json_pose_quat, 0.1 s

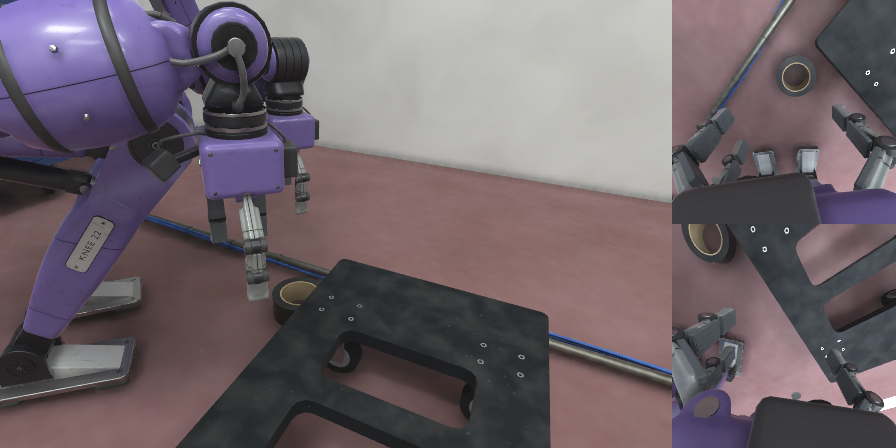R 299 -285 285, 0 0 -100, 0 -100 0, 128. L 411 -14 247, 0 1 -100, 14 -99 -1, 127. Camera 253 -706 555, 31 83 -45, 94 -34 3
{"right": {"position": [0.299, -0.285, 0.285], "rotation": [0.000, 1.000, 0.000, 0.000], "gripper": 0.128}, "left": {"position": [0.411, -0.014, 0.247], "rotation": [0.003, -0.997, -0.071, 0.002], "gripper": 0.127}}

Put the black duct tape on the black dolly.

{"left": {"position": [0.405, -0.013, 0.198], "rotation": [0.000, -0.989, -0.146, -0.002], "gripper": 0.089}}
